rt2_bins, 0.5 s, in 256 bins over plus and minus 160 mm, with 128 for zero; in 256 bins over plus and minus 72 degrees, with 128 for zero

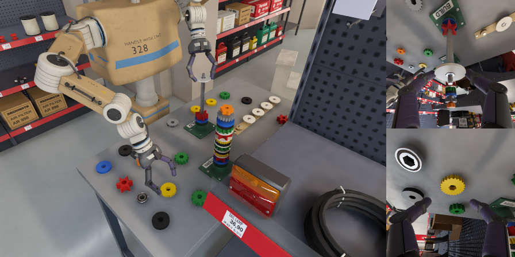R 548 -325 56, 48 13 -87, -25 97 0, 74, tips 0 -46 146, 0 45 147. L 396 22 272, 44 -24 -87, 48 88 0, 54, tips 0 35 146, 0 -36 147. Base. Camera 987 -646 754, -53 55 -65, 71 70 1

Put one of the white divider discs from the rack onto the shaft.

0 128 128 128 128 128 128 106 128 128 128 128 128 128 128 127 89 128 128 128 174 128 128 128 128 128 128 128 128 128
